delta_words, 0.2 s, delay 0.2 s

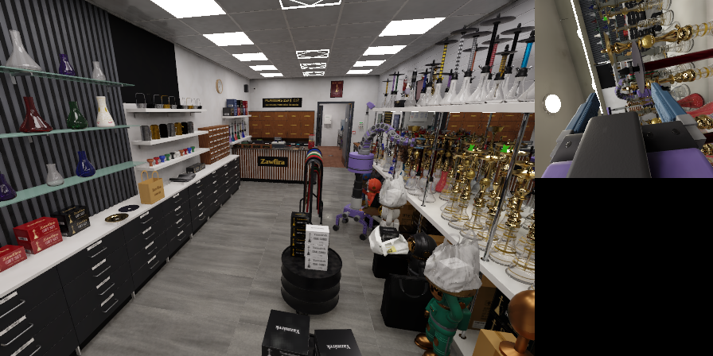R 1813 376 2734, 87 7 -50, -6 100 4, 94. Base. Camera 1003, 0 27 96, 100 1 0

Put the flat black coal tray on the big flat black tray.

R right 4 down 9 near 1 close 40
